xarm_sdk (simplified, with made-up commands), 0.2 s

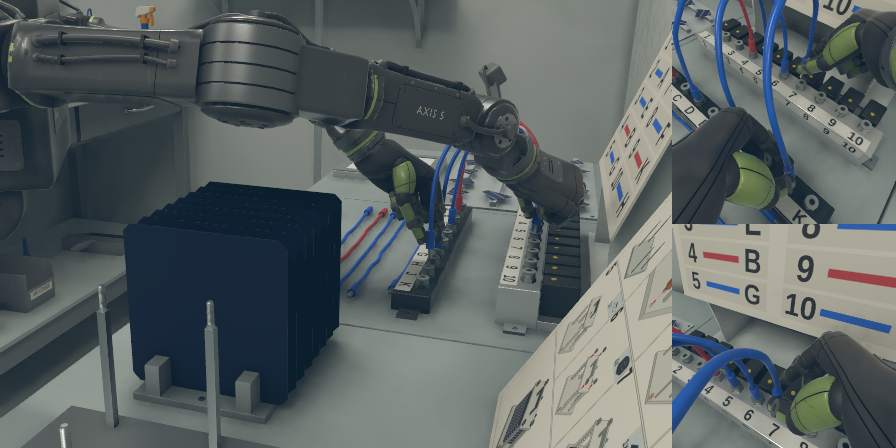R 720 -211 105, 20 62 -76, 95 -32 -1, 0, tips 16 36 124, 17 56 126, 7 45 63, -10 43 56, -22 41 51. L 566 -203 83, 11 -59 -80, -88 -43 20, 0, tips 10 -38 124, 17 -58 126, 6 -45 63, -10 -43 56, -22 -41 51. Base. Camera 212 -1072 391, 24 92 -31, 97 -25 2
right.set_servo_cartesian([720.1, -210.9, 105.4, -179.0, -40.7, 70.9])
right.set_gripper_position(0)
right.move_thumb(16.2, 35.9, 124.0)
right.move_index(16.6, 56.3, 126.0)
right.move_middle(6.5, 44.7, 63.0)
right.move_ring(-10.2, 43.4, 55.5)
right.move_little(-21.9, 41.4, 50.7)
left.set_servo_cartesian([566.2, -203.5, 83.0, 165.9, -34.5, -55.6])
left.set_gripper_position(0)
left.move_thumb(10.2, -37.6, 123.7)
left.move_index(16.6, -57.6, 125.9)
left.move_middle(6.5, -44.6, 62.7)
left.move_ring(-10.0, -42.6, 55.7)
left.move_little(-21.7, -41.5, 50.9)
base.move(0.0, 0.0, 0.0)

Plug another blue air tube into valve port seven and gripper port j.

right.set_servo_cartesian([718.9, -211.5, 103.5, -180.2, -39.2, 72.2])
right.move_thumb(19.4, 51.9, 118.2)
right.move_index(19.1, 39.0, 118.5)
right.move_middle(6.5, 44.7, 62.9)
right.move_ring(-10.3, 43.7, 55.3)
right.move_little(-21.2, 40.6, 51.3)
left.set_servo_cartesian([565.0, -203.1, 79.3, 169.4, -34.0, -57.6])
left.move_thumb(13.0, -48.6, 120.4)
left.move_index(17.8, -45.7, 122.1)
left.move_middle(6.4, -44.1, 63.4)
left.move_ring(-10.2, -42.7, 55.5)
left.move_little(-21.3, -41.5, 50.9)
